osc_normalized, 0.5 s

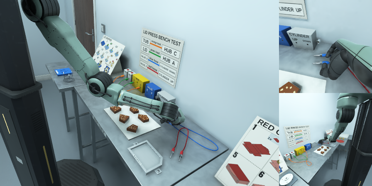R 360 -562 15, 29 43 -86, 82 -57 0, 13, tips 22 34 129, 23 79 131, 8 52 90, -14 48 80. Base. Camera -461 -766 641, 79 38 -49, 48 -88 8

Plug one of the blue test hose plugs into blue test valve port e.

[-0.046, 0.054, -0.100, 0.000, 0.000, 0.000, 0.77, 0.000, 0.000, 0.000, 0.000, 0.000, 0.000, 0.000, 0.000, 0.000, 0.000, 0.000, 0.000, 0.000, 0.000, 0.000]
